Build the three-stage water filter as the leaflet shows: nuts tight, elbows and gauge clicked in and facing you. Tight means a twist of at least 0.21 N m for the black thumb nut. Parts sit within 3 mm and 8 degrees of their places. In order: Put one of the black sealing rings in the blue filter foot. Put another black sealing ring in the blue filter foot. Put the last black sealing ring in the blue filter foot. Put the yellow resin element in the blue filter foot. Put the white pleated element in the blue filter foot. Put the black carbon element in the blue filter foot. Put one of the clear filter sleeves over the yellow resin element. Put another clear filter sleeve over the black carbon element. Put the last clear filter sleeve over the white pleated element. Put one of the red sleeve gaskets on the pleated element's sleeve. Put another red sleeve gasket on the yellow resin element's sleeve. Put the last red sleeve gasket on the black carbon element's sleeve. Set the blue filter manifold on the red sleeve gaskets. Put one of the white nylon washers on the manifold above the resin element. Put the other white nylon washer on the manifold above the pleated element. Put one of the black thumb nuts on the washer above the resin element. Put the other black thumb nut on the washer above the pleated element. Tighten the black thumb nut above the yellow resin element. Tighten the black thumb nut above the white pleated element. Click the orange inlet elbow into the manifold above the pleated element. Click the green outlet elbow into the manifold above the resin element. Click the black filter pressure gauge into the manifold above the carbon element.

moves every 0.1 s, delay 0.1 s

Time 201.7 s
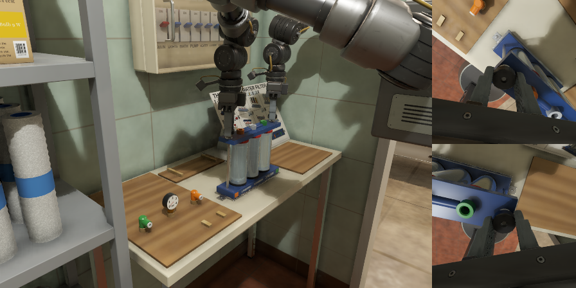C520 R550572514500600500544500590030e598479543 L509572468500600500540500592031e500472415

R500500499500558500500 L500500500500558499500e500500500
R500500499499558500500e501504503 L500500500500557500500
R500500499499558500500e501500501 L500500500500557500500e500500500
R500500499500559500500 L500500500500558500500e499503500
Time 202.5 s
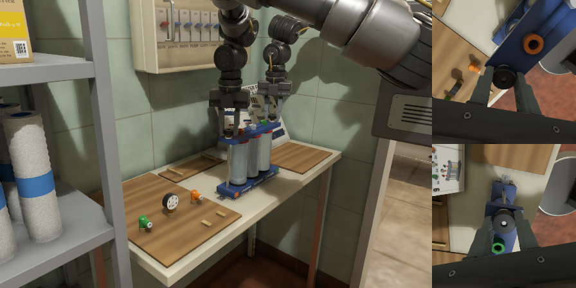C520 R550572514500600500587500450030e598481544 L509572468499600499589500455031e500471416

R500500499500558500500 L500500500500557499500
R500500499499559501500e501500501 L500500500500558499500e499502500
R500500499500559501500 L500500500500558500500
R500500499500559500500e500505502 L500500500500558499500
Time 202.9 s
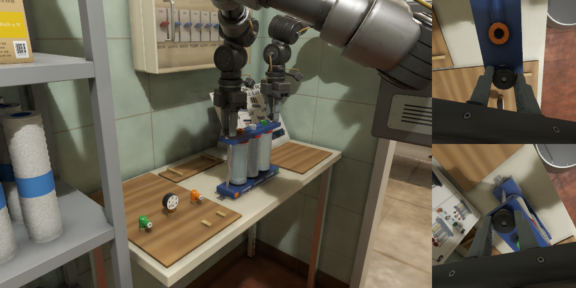C520 R550572514499600500523500403030e599481544 L509572468500600500530500405031e500472415

R500500499499557500500 L500500500500556499500
R500500499499539500500 L500500500500539500500
R500500499499518500500 L500500500500517500500
hold
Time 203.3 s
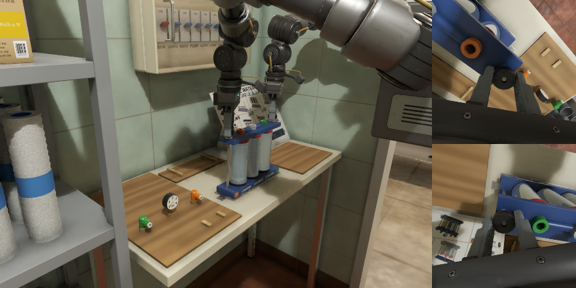C520 R550572514500600500467500406030e598484545 L509572468500600500475500403031e501470416

hold
R500500499500499500515 L500500500500500500515
R500500499500499500511 L500500500500500500510
hold
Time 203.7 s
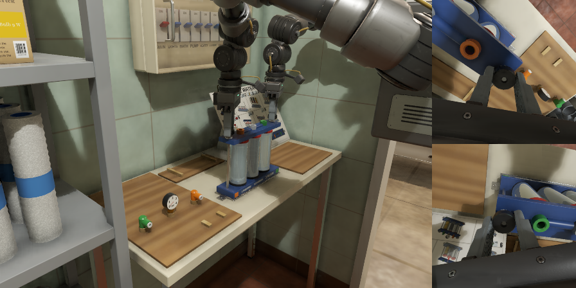C520 R550572513500600501467501406045e598484545 L509572468500600500475500403040e501470416

hold
hold
hold
R500500500500499500500 L501500500500498500500
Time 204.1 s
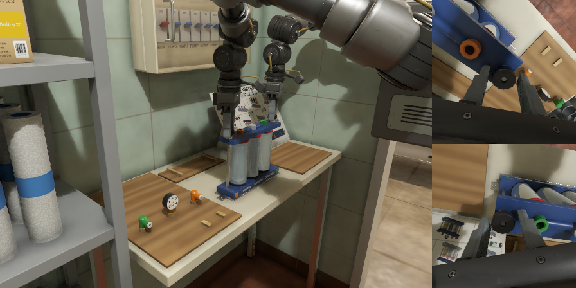C520 R550572513500600500467500406041e598484545 L509572468500600500475500403041e501470416

R500500500500482500500e500495498 L500500500500482500500
R500500500500460500500 L500500500500461500500
R500500500500446500500e501488496 L500500499500447500500
R500500500500443500500 L500500499500443500500
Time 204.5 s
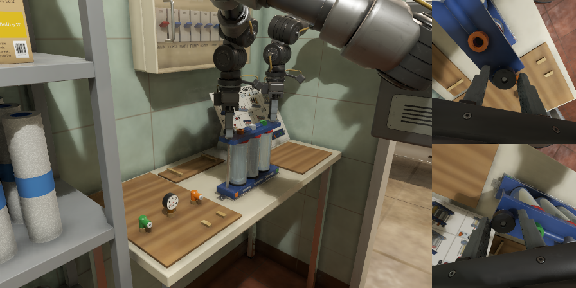C520 R550573514500600500513500401041e598482544 L509573468500600500520500402041e500472415

R500499500500442500500 L500500499499443501500
R500499500500442500500e500488494 L500500500499443500500
R501500501500441500500 L501500501500443500500
R500500500500442500500 L500500500500443501500e497506498
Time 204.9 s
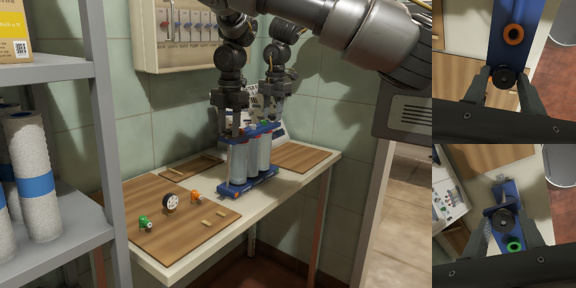C520 R550573514500600500581500442041e599477542 L509572468501600499585499447041e498476414

R500500499500442500500 L500500499500443501500
R500499499500442500500e499488492 L500499500500443501500
R501499500500442500500 L500500500500443500500
R500500500500443500500e500486491 L501500500500443500500
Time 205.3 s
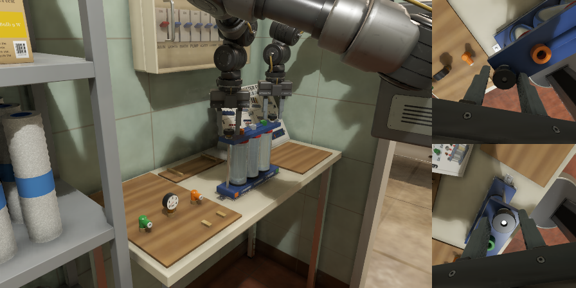C520 R550572513500600500598500520041e598473539 L509572468500600499597500524041e497479414

R500500500500442501500 L500500500500442500500
R500500500500442501500 L500500500500443501500e498505499
R500499500500442500500 L500500500500444500500e501498501
R500500500500442500500e499495495 L501500500500443500500e502496501
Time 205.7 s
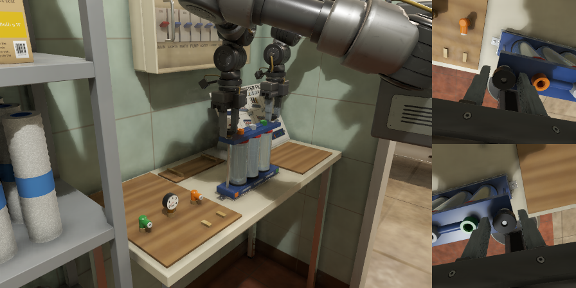C520 R550573513500600500552500585041e598468536 L509573468500600499550500587041e496481413

R500499500500442500500 L500499500500443500500
R501500500500442500500e501501502 L500500500499443501500
R500500500500442500500 L500500500500443500500e501498501
R500501500500442500500e500501501 L500500500500442500500
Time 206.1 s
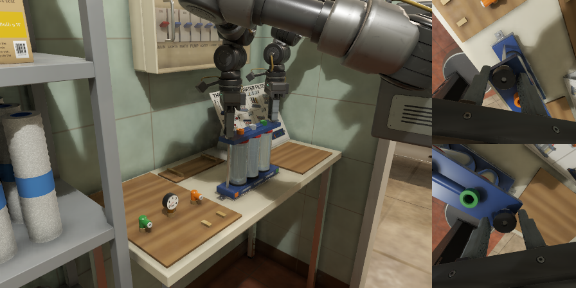C520 R550573513500600500474500597041e598467535 L509573468500600499472501596041e496481413

R500499500500442501500e500500500 L500499500500442500500
R500500500500442501500e501501502 L501500500500443500500e500502501
R500500501500441500500e500501501 L500500500500443501500e502495502
R501500500500441500500 L500500500499443501500
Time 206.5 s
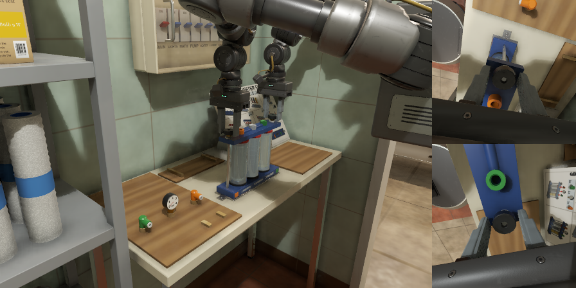C520 R550573514500600500411500546041e598467535 L509572468500600500411500545041e496481413

R501500500500442500500e500500500 L501500500500443500500e499504500
R500500500500443500500 L501500500500443500500e500499499
R500500500500443500500 L499500499500443500500e501496499
R500499500501444500500 L500500500500445500500
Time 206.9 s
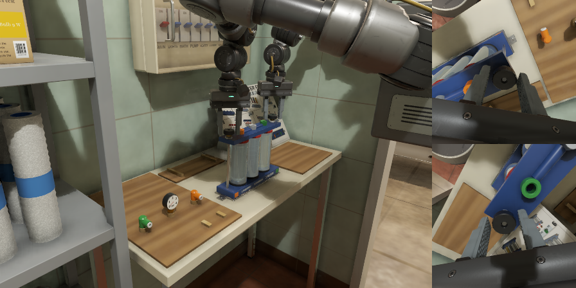C520 R550573514500600500405500467041e598466534 L509572468500600499405500467041e496481413

R500499500501460500500 L501500500500461500500
R500500499500482500500 L500500500500482500500
hold
R500500500500500500480 L500500500500500500480
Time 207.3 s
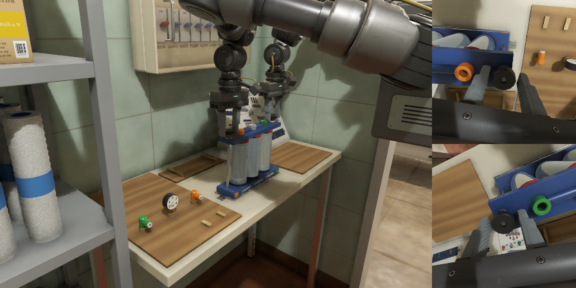C520 R550573513500600500423500436041e597464532 L509573468500600499423500436041e496482413

R500499500500500500500 L501499500
hold
hold
R500500500500502500500 L500499500500501500500
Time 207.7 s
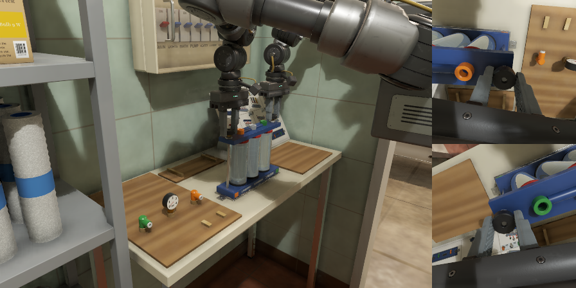C520 R550573514500600500423500436030e597464531 L509573468500600499423500437031e496482413

R500500499500519500500 L500499500500518500500e502495501
R500500499500540500500 L500499500500540500500
R500500499500554500500 L500500500500553500500
R500500500500558500500 L500500500500556500500e504491503
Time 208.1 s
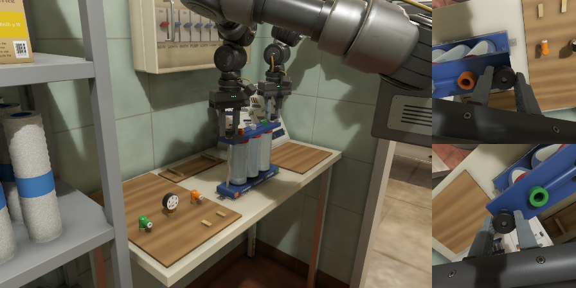C520 R550573514500600500403500477029e598466534 L509573468500600499403500477031e496480413

R500500499500558500500 L500500500500557499500
R500500499500558500500 L500500500500558499500
R500500499499558501500 L500500500500558499500e504491501
R500500499500558501500 L500500500500557499500
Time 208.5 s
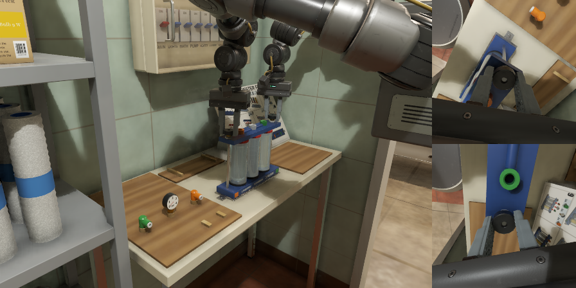C520 R550573514500600500417500556030e598471538 L509573468500600499416500555031e498477414

R500500499500558500500 L500500500500557499500
R500500499500558500500 L500500500500557499500e504491502
R500500499500558500500 L500500500500557499500
R500500499500558500500 L500500500500557500500
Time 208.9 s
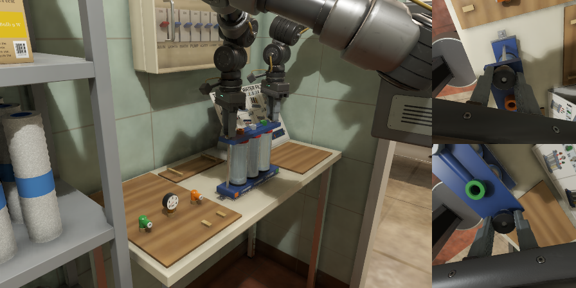C520 R550573514500600500483500599029e598476541 L509573468500600500481500598031e499473415

R500500499500559500500e501510506 L500500500500558500500
R500500499500558500500 L500500500500557500500e501500502
R500500499500558500500 L500500500500557500500
R500500499500558500500 L500500500500557500500
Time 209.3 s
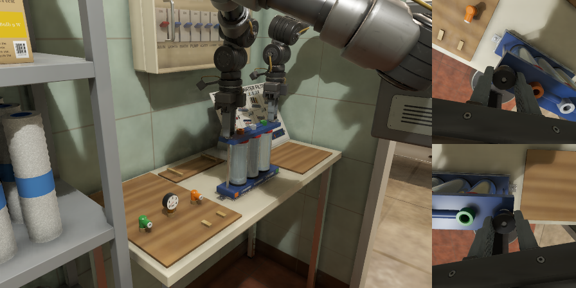C520 R550573514500600500562500579029e598481544 L509573468500600500559500581031e500472415

R500500499500558500500e500501501 L500500500500557500500e499502500
R500500499500558501500 L500500500500557500500
R500500499500558501500e501500501 L500500500500557499500
R500500499500558500500e501498499 L500500500500557499500e499502500
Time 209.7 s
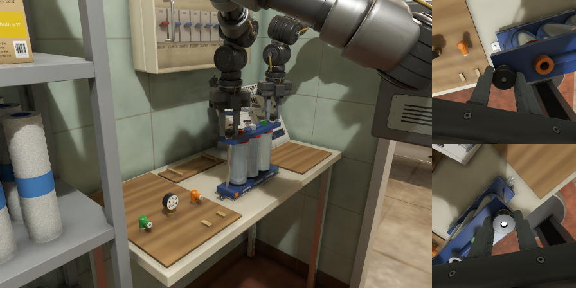C520 R550573514500600500600500509029e598482544 L509573468500600500599500515031e500471416

R500500499500558500500 L500500500500558499500
R500500499500558501500e501499501 L500500500500558499500
R500500499500558501500e501499501 L500500500500557499500e499502500
R500500499500558501500e501501501 L500500500500557499500
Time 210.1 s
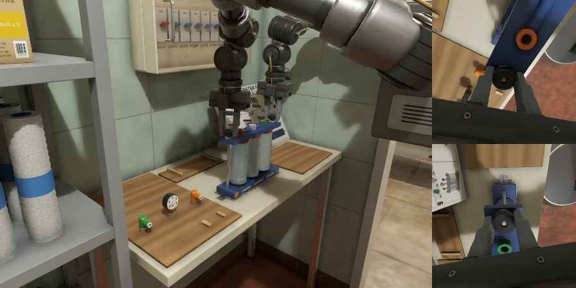C520 R550573514500600500575500433029e598481544 L509573468500600500578500438031e500472416

R500500499500558500500e501499500 L500500500500557499500
R500500499500559500500 L500500500500558499500e499502500
R500500499500558500500 L500500500500557500500
R500500499500557500500e501506504 L500500500500556500500
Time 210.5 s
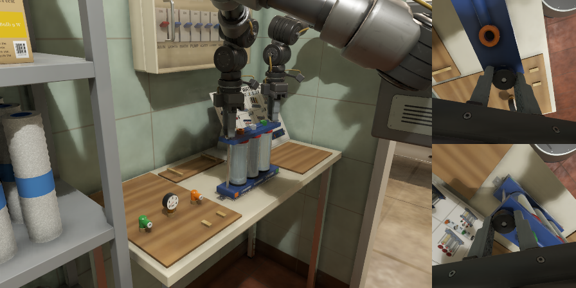C520 R550573514500600500502500400029e598483545 L509573468500600500510500400031e500472415

R500500499500540501500 L500500500499539500500
R500500499500518500500e500498499 L500500500499517500500
hold
hold
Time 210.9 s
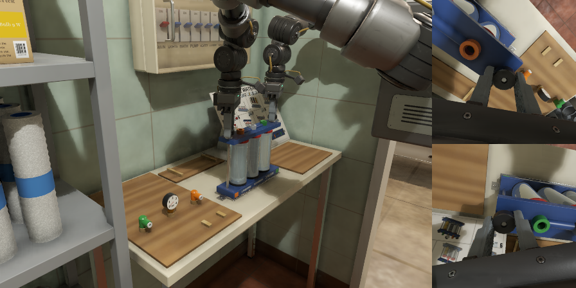C520 R550573514500600500466500406029e598483545 L509573468500600500475500403031e501471416

R500500499500499500514 L500500500500500500514
R500500499500499500511 L500500500500500500510
hold
hold
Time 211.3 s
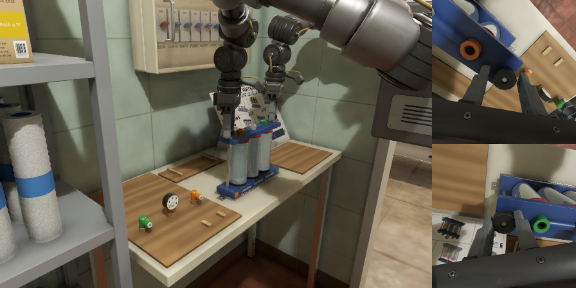C520 R550573513500600500467500406041e598483545 L509573468500600500475500403041e501471416

R500500500500499500500 L500500499499498500500
R500500501500482500500 L501500500499482500500
R500500501500460500500 L501500500500461500500
R500499500500446500500e501488496 L500500500500447500500
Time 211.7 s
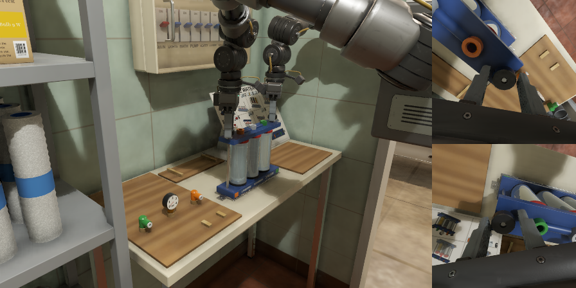C520 R550573514500600500493500400040e598482544 L509573468500600499501499400041e500472416

R500499499500442500500 L499499499500443500500
R500499499500442500500 L500499500500443500500
R501500500500442500500e500488494 L501500500500443501500
R501500501500442500500 L501500500500443501500
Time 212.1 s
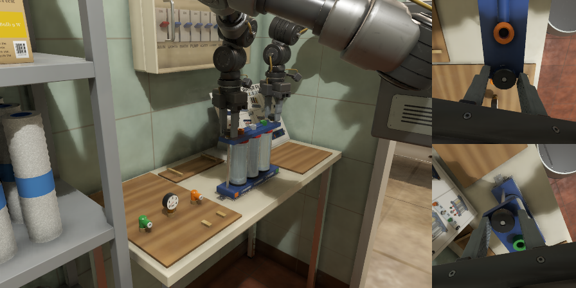C520 R550573513500600500567500426040e598477542 L509573468500600499572499431041e498476415

R500500501500442500500 L500500500500443501500
R500500500500442500500e500489493 L500500500500443500500
R500499499500442500500 L500500500500442500500
R500499500500442500500 L500500500500443500500e498506499
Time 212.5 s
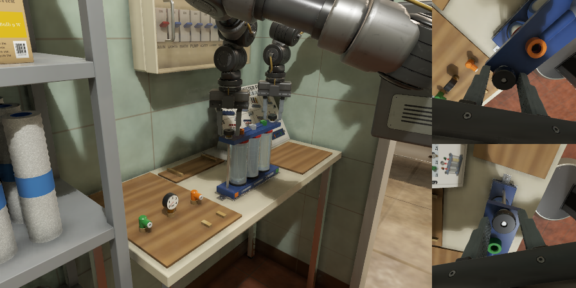C520 R550573514500600500600500499040e598473539 L509573468500600499600500505041e496480414

R500500500500442500500 L500500500500443501500
R500500500500442501500e499487490 L500500500500443501500
R500500500500442501500 L501500500500443500500e500500500
R500499500500442500500e500495497 L500500500500443500500e502496501
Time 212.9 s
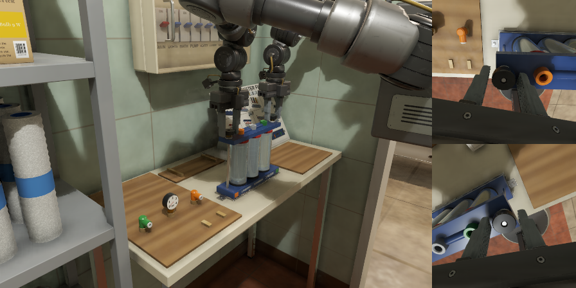C520 R550573514500600500569500572040e598468535 L509573468500600500566500575041e496481413

R501500499500442500500 L500500499500443500500
R501500500500441500500e500501501 L500500500500442500500
R500500501500442500500 L500500500500443500500e501498501
R500500500500442500500e500502502 L500499500499442500500
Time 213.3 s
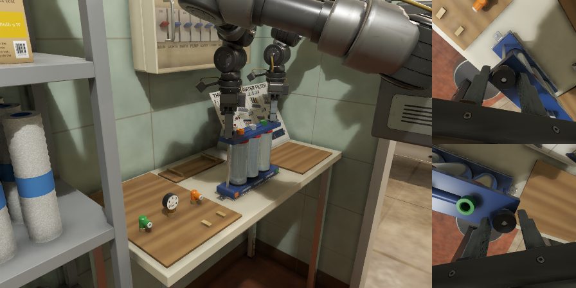C520 R550573514500600500494500600040e598467535 L509573468500600500491500600041e496482413

R500499500500442501500 L501499500499443501500
R501500500500442500500e501501500 L501500500500443501500e499502501
R500500500500442500500e500500499 L500500500500443501500e502495500
R500500499500441500500e500502501 L500500500500442500500
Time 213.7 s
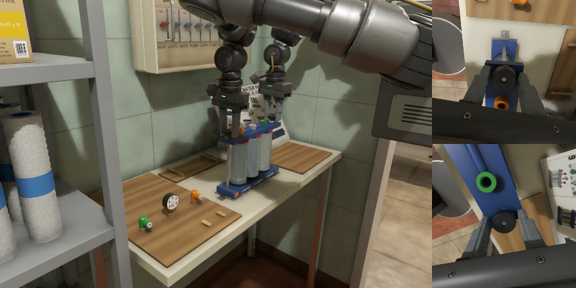C520 R550573514500600500423500564040e598467535 L509573468500600499422500562041e496481413

R500499500500442500500e500501501 L500500500500443500500
R500500500500442500500e500500500 L500500500500443500500e500499499
R500500500500442500500e500501501 L500500500500442500500e501496500
R500500500500442500500 L500499500500443500500
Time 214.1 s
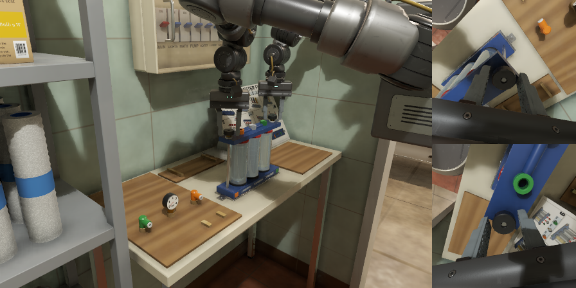C520 R550573513500600500401500488040e598468535 L509573468500600499401500487041e496481413

R501500500500443500500 L501500500500444500500
R500500500500460500500 L500500500500460500500e498504498
R500500500500482500500
L500500500500497500500
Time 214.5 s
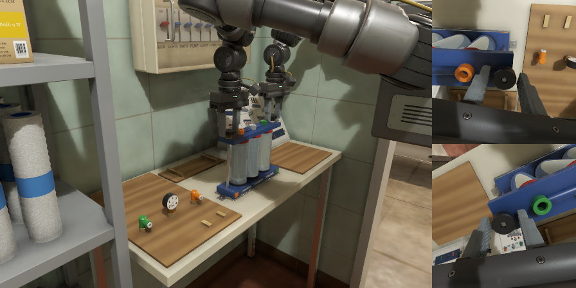C520 R550573513500600500423500436040e598466533 L509573468500600499423500437041e495482413

R501499500500500500480 L501500500500500500480
R500499500
hold
hold
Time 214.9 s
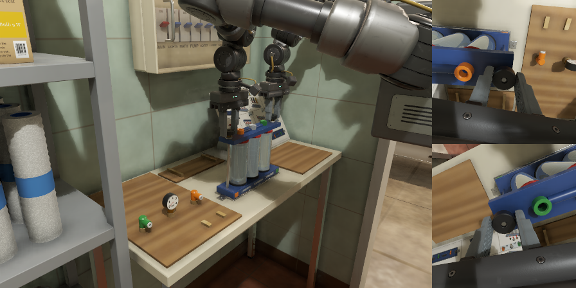C520 R550573514500600500423500436030e598465533 L509573468500600499423500436031e495482413

R500500500500502500500 L500500500500502500500
R500500500500519500500 L500500500500518500500
R500500500500540500500 L500500500500540500500
R500500500500554500500 L500500500500554500500
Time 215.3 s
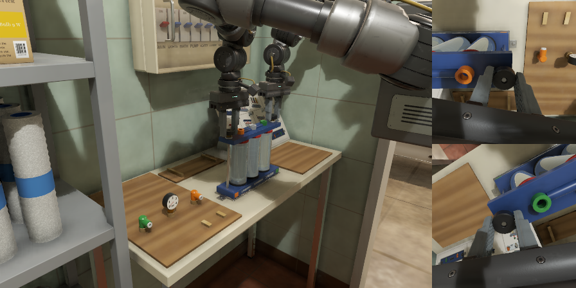C520 R550573514500600500409500459030e598467535 L509573468500600499409500459031e496482413

R500500500500558500500 L500500500500557500500e503491501
R500500500500558500500 L500500500500557500500
R500500500500558500500 L500500500500557499500
R500500500500558500500e501510507 L500500500500557499500e504491501
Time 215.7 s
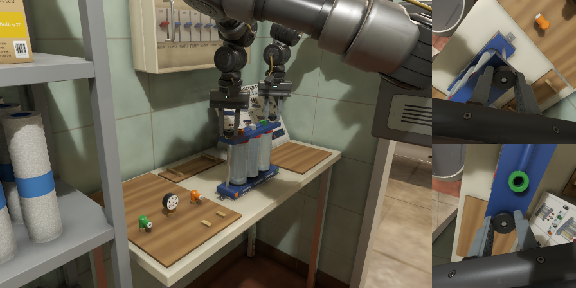C520 R550573514500600500408500538030e598472539 L509573468500600499407500537031e497479414

R500500500500558500500 L500500500500557499500
R500500499500558500500 L500500500500557499500
R500500499500558500500 L500500500500557499500e504491503
R500500499500557500500 L500500500500557500500
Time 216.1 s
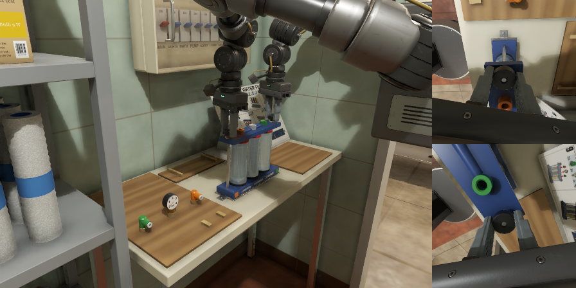C520 R550573514500600500465500594030e598476542 L509573468500600500462500593031e498475414

R500500499500558500500 L500500500500557500500
R500500499500559500500e501510505 L500500500500557500500e506491504
R500500499500558500500 L500500500500557500500
R500501499500557500500 L500500500500557500500e500500500
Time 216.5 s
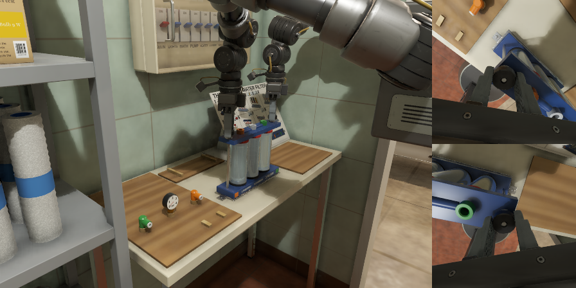C520 R550573514500600500544500590030e598481544 L509573468500600500540500592031e500472416

R500501499500558500500e500501501 L500500500500558500500
R500501499500559500500 L500500500500558500500e500501501
R500501499500558500500e500500500 L500500500500557500500e499503500
R500501499500559500500e500499499 L500500500500557499500
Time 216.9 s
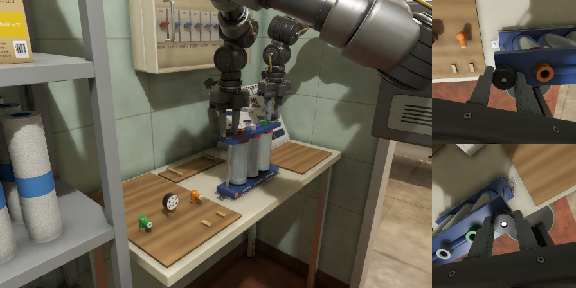C520 R550573514500600500596500529030e598482544 L509573468500600500594500534031e500472415

R500501499500559500500 L500500500500558499500e500500501
R500501499500559500500e500500500 L500500500500558499500e499502500
R500501499500558500500e500499500 L500500500500557499500
R500501499500558500500 L500500500500557499500
